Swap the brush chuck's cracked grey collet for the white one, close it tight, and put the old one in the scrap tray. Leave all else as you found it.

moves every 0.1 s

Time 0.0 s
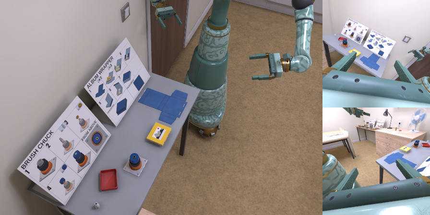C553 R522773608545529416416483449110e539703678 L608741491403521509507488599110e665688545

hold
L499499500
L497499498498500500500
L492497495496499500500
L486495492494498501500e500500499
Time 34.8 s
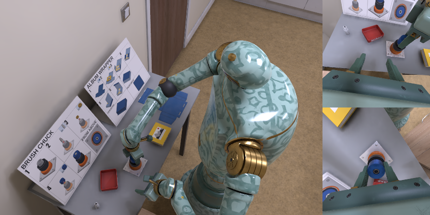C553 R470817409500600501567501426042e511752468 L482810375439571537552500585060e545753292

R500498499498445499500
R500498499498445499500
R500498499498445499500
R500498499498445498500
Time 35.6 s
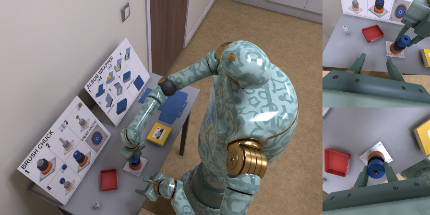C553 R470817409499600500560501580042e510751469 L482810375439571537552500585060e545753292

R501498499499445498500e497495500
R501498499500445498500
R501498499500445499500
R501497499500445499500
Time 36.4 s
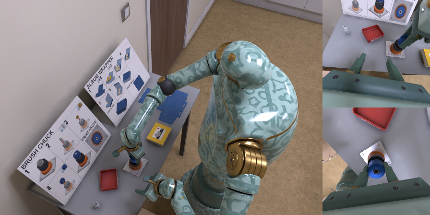C553 R470817408499600500421499561042e509750469 L482810374439571537552500585060e545753292

R500497500500468499500
R500497500500489499500
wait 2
R500499500500500500500
hold
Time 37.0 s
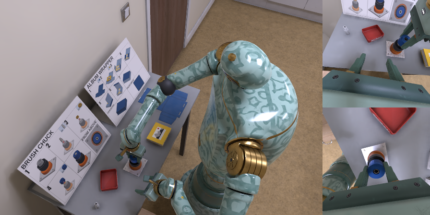C553 R470817408499600500410499544042e509750469 L482810375439571537552500585060e545753292

hold
hold
R500500500500500500500
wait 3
R500499500500501500510
R501498500500507499500
R501498499500515499500
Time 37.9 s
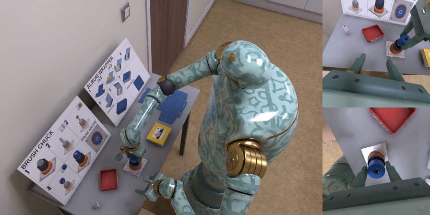C553 R470817408500600500412499548052e509750469 L482810375439571537552500585060e545753292

R501499500500530500500
R501500501500545500500
R500500501501553500500
R500500500501554500500
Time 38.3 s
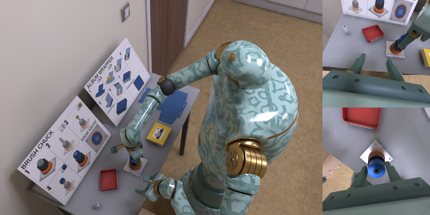C553 R470817408500600500464500593052e509750469 L482810375439571537552500585060e545753292

R501500500501554501500
R501500500501554501500
R500500500501554500500
R500500500501554500500
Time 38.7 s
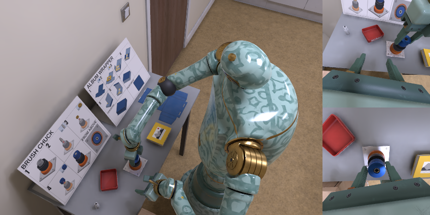C553 R470817408500600500534500594052e509751469 L482810375439571537552500585060e545753292

R500500500501554500500
R500499500501554501500
R501499500501554501500
R501500500501554500500
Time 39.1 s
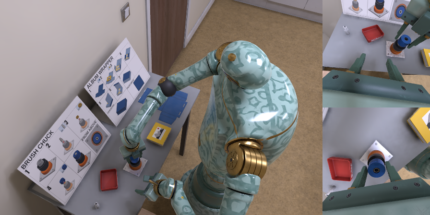C553 R470817408500600500592500539052e510752469 L482810375439571537552500585060e545753292

R501500501501554500500
R500500501501554500500
R500500500500554500500
R501500499500553501500
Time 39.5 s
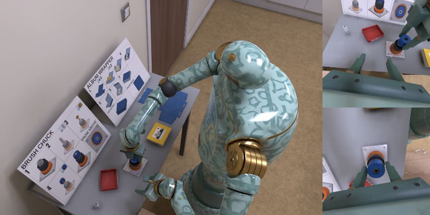C553 R470817408500600500591500460052e511753468 L482810375439571537552500585060e545753292

R501500500501553501500
R500500500501554500500
R500500500501554500500
R501500500501554500500
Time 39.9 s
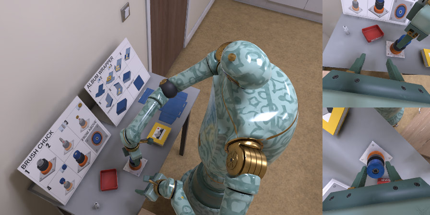C553 R470817408500600500534500406052e511754468 L482810375439571537552500585060e545753292

R501500500501554500500
R500500500501554501500
R500499500501554501500
R501499500500550501500
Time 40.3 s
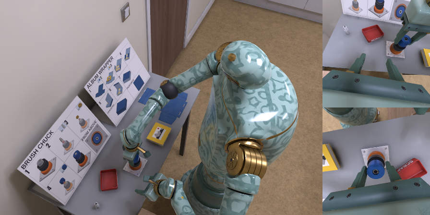C553 R470817408500600500454500411052e512755467 L482810375439571537552500585060e545753292

R501500500500531500500
R500500500500511500500
hold
R500499500500500500460
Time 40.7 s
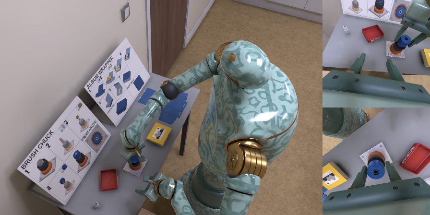C553 R470817408500600500431500427052e513755467 L482810375439571537552500585060e545753292

R501500501500500500460
R500500500500499500490
R500500500500499500490
R500500500500496500490
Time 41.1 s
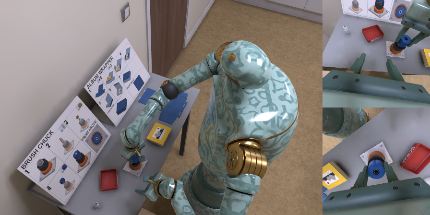C553 R471817408500600500431500427043e513755467 L482810375439571537552500585060e545753292

R500500500500477500500
R500499500499456500500
R500499500499447499500
R500499499499445499500
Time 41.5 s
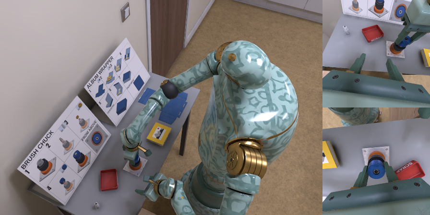C553 R471817409500600500479500402043e512755468 L482810375439571537552500585060e545753292

R500499499499445500500
R499499499499445500500
R499499499498445499500
R500499498498445499500
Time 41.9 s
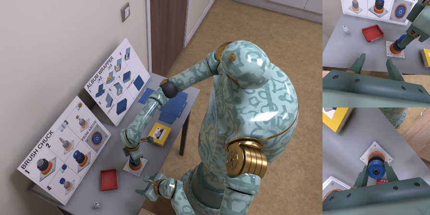C553 R471817409500600501558501419043e512754468 L482810375439571537552500585060e545753292

R500499498499445499500
R500499498498444499500e496495501
R500499498498444499500
R500499498499445498500
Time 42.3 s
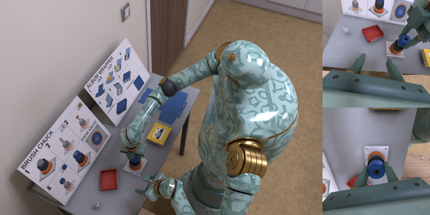C553 R470817409499600501599501489043e510752469 L482810375439571537552500585060e545753292

R501498498499445498500
R501498498499445498500
R501498498499445498500
R501498498499445498500
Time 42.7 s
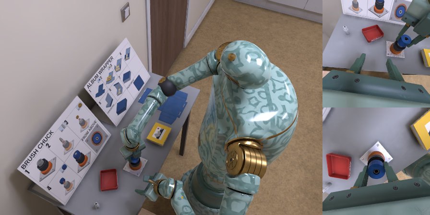C553 R470817409499600500575501566043e510752469 L481810375439571537552500585060e545753292

R502498498499445498500
R502498498499444498500
R502498498499444499500
R502498499499445499500
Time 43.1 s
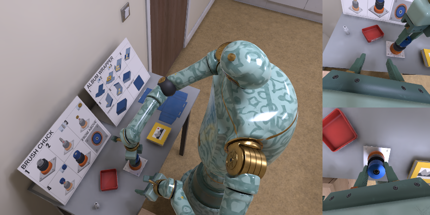C553 R470817409499600500502500600043e510751469 L481810375440571537552500585060e545753292

R502498499499445499500
R501498499499445499500
R501498499499445499500e497496501
R501498500499449500500
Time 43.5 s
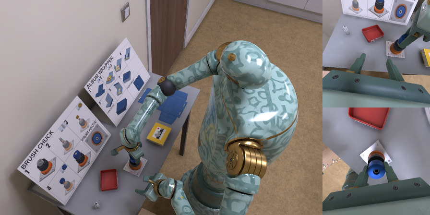C553 R470816408500600500427500568043e509750469 L482810375440571537552500585060e545753292

R501498500499468500500
R501497500
hold
R500499500500500500500
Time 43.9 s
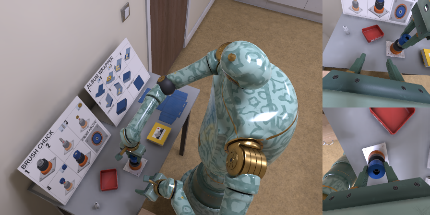C553 R470816408500600500411500545043e509750470 L482810374439571537552500585060e545753292

hold
hold
R501492500
R501485500
R499480501500501501500
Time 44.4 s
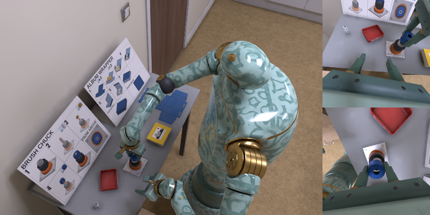C553 R471811408499600500411499545043e508749471 L482810375439571537552500585060e545753292

R498479503500501502500 L500499501
R497480511499503507500 L499498506500500499500
R495482519497506511500 L498496513499500498497
R493486527496507513500 L496491524498499497500
